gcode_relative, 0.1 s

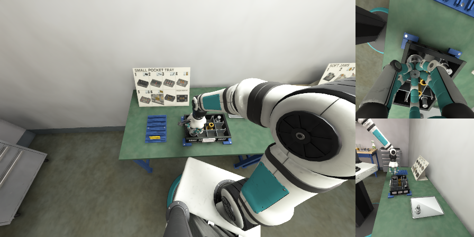R 360 236 136, -2 1 -100, 97 -22 -3, 18, tips 0 -17 147, 16 -5 146, 10 14 146, -10 14 146, -16 -5 146. Base. Camera 6 213 799, 50 19 -85, 35 -94 0

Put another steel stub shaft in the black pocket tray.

G91 G1 X0.7 Y0.1 Z-7.0 A0.0 B0.0 C0.0 S2.9
